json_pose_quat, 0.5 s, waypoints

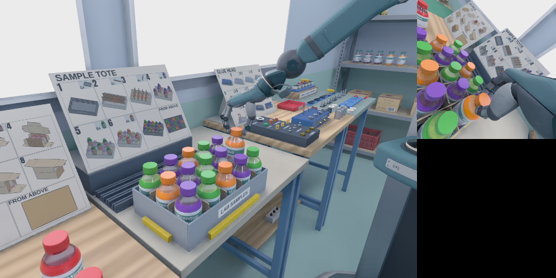R 486 -317 154, 8 -6 -99, 78 -61 10, 28, tips 14 24 125, 21 66 126, 3 67 125. Base. Camera 888 293 412, -42 -83 -37, -90 44 3
{"arm": {"position": [0.486, -0.317, 0.154], "rotation": [0.046, 0.898, 0.437, 0.021], "gripper": 0.028, "thumb": [0.014, 0.024, 0.125], "index": [0.021, 0.066, 0.126], "middle": [0.003, 0.067, 0.125]}, "base": [0.000, 0.000, 0.000]}

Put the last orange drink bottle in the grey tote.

{"arm": {"position": [0.486, -0.317, 0.142], "gripper": 0.013, "thumb": [0.017, 0.047, 0.119], "index": [0.020, 0.051, 0.121], "middle": [0.004, 0.061, 0.123]}}
